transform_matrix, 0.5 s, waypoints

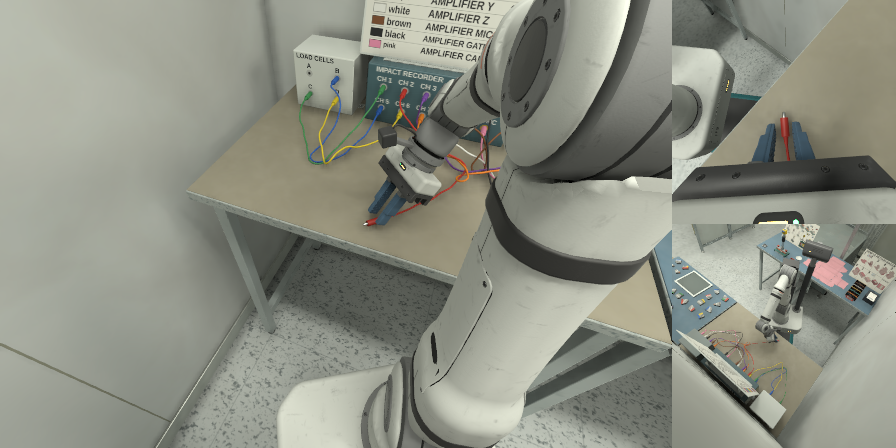R 392 -17 28, -10 49 -87, 98 21 1, 22. Base. Head -10 49. Camera 0 137 475, 64 -11 -76, -17 -98 0
matrix: -0.186 0.978 -0.098 0.392 0.846 0.210 0.490 -0.017 0.500 0.008 -0.866 0.028; gripper: 0.022
base: 0.000 0.000 0.000
head: -0.175 0.859

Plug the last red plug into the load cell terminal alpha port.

matrix: -0.186 0.978 -0.097 0.391 0.846 0.209 0.491 -0.013 0.500 0.009 -0.866 0.013; gripper: 0.000
